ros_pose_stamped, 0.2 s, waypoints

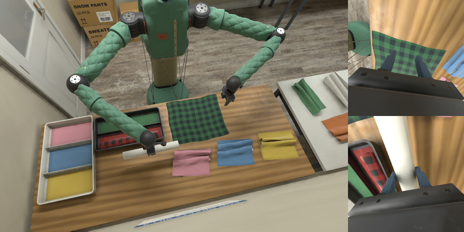R 872 -252 130, 1 0 -100, 100 1 1, 48. L 629 319 147, 0 1 -100, 100 1 0, 52. Base. Camera 1195 -180 1272, -42 9 -90, 20 98 1
right_pose: {position: {x: 0.8717, y: -0.2521, z: 0.1300}, orientation: {x: 0.702, y: 0.712, z: 0.002, w: 0.004}}
right_gripper: {position: 0.0482}
left_pose: {position: {x: 0.6286, y: 0.3185, z: 0.1472}, orientation: {x: -0.704, y: -0.711, z: -0.001, w: 0.002}}
left_gripper: {position: 0.0516}
base: {forward: 0.0000, left: 0.0000, turn_left: 0.000}

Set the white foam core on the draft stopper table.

right_pose: {position: {x: 0.8207, y: -0.1693, z: 0.1281}, orientation: {x: 0.699, y: 0.715, z: 0.000, w: 0.002}}
right_gripper: {position: 0.0444}
left_pose: {position: {x: 0.6118, y: 0.3239, z: 0.1443}, orientation: {x: -0.704, y: -0.710, z: 0.002, w: 0.007}}
left_gripper: {position: 0.0436}
base: {forward: -0.0001, left: -0.0001, turn_left: 0.000}
